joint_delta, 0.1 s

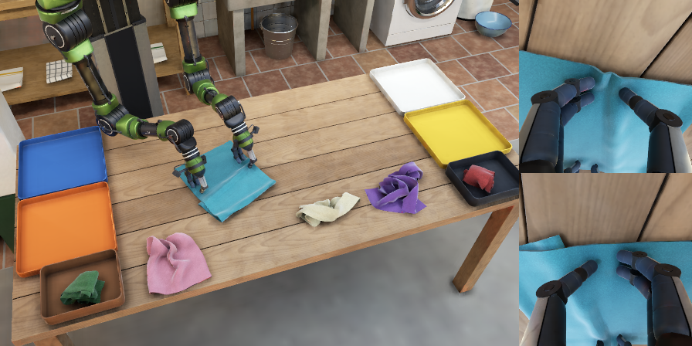R joints -21 9 103 -15 -72 -160, 558 -67 21, 4 0 -100, -100 -1 -4, 24, tips 0 -19 146, 12 23 146, -12 22 147. L joints -12 6 107 -13 -71 -163, 563 146 22, 6 1 -100, 99 10 6, 31, tips 0 26 145, 12 -22 147, -12 -22 147. Torso joints 572. Base. Camera 1622 -606 1393, -53 41 -74, 62 79 0

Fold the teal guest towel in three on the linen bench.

R500500499499502501490t500506500i500496501m500494500 L500501496501499500491t500495500i500505500m500506500 B500500500
